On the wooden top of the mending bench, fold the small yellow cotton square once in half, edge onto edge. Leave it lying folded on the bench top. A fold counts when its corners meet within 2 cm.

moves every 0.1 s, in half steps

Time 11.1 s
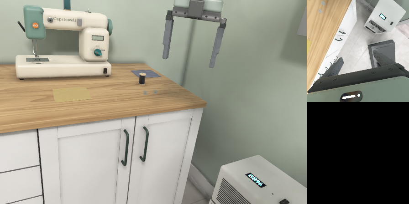C523 R527534398501600500595499470110e539467376

R500500500500500500493
R486500510500496500500
R464500523502490500481
R439500539504484503500
R421500551504480503477
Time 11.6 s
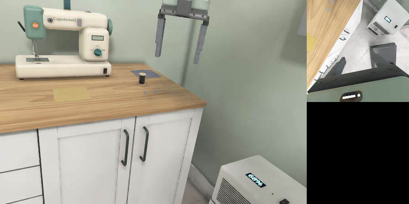C523 R518534404500600502598501478080e533467380

R412500557504476503500
R408500559506476503488
R410498559506476503500
R410498559506476503487
R410500559506476503500
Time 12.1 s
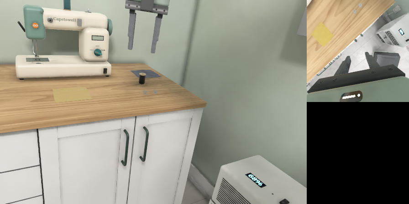C523 R494534420498600505600502501054e512467395

R410498559506476501489
R410498559506476501500
R410498559506476503487
R410500559506476503500
R412498559506476501500
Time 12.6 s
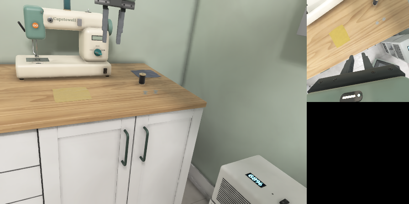C523 R469534436496599509597502523030e490467409

R410498559508476501500
R410498559508476501500
R415498556506478501500
R423498551506480501500
R442498538506484501500
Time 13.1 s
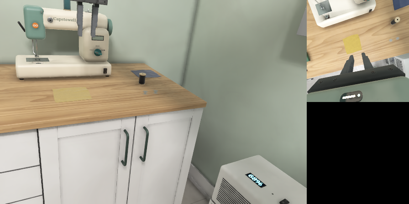C523 R447534451494599513590500543030e469467422

R464498523504490501500
R484498510
R495498503
hold
hold
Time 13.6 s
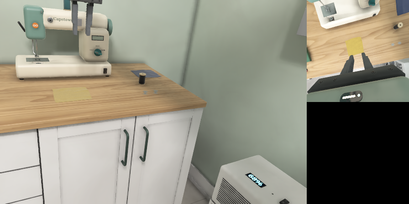C523 R444534453493599514589500545030e465467425

R500500500
R500506500
R500516500e502516500
R500528500e502528500
R500536500500498500500e502536500
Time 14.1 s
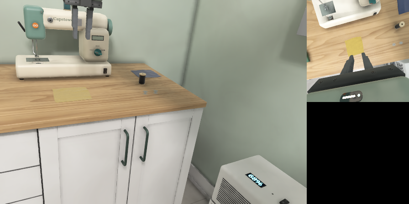C523 R444538453493599514589500545030e465471425

R500546500e500542502
R500554500e499544504
R500558500e499546504
R500558500e499544504
R500556500e500544502
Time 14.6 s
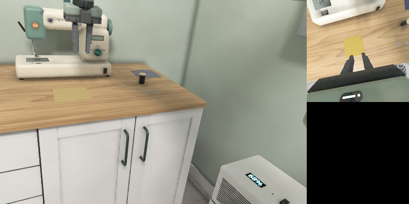C523 R444550453493599513589500546030e465483425

R500558500e500544502
R500556500e500544500
R500556500e500544500
R500556500e500544500
R500558500e500544502
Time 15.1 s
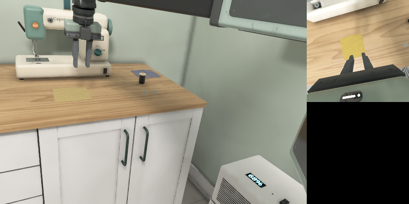C523 R444563453493599513589500546030e465495426

R500556498e500544500
R500558498e500544500
R500558500e500544502
R500558500e500544502
R500556500e500544502
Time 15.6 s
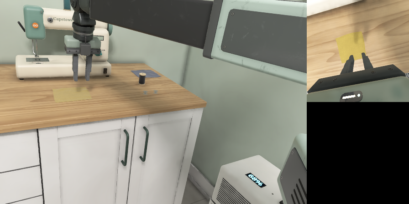C523 R444575453493599513589500546030e465508425

R500556500e500544502
R500556500e500544502
R500550500e502544498
R500540500e503542496
R500526500e502526498
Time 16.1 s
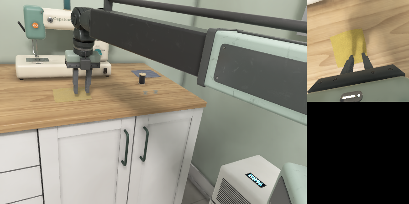C523 R444587453493599514589500546030e465520425

hold
hold
hold
hold
hold
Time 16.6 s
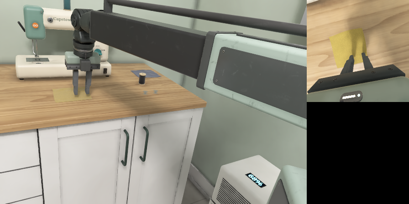C523 R444587453493599514589500546030e465521425

hold
hold
hold
hold
hold
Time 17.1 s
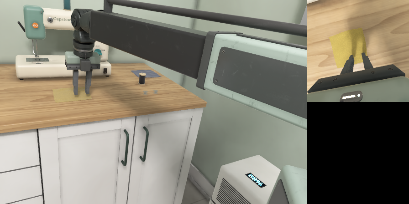C523 R444587453493599514589500546030e465521425

hold
R500502500
R500506500
R500508500
R500508500
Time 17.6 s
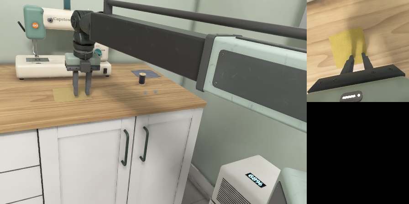C523 R444589453493599514589500546030e465522425

R500506500
R500508500
R500508500
R500508500
hold
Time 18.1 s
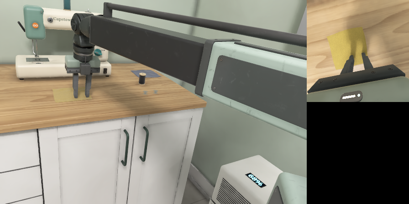C523 R444591453493599514589500546030e465524425

R500502500
hold
R500502500
hold
hold
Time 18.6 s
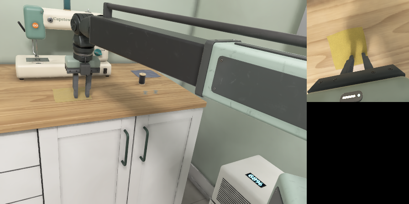C523 R444591453493599514589499546030e465525425

R513502496500496502500
R528502492500492502500
R540502488498488500500
R547502483498484500500
R553502482500482500500
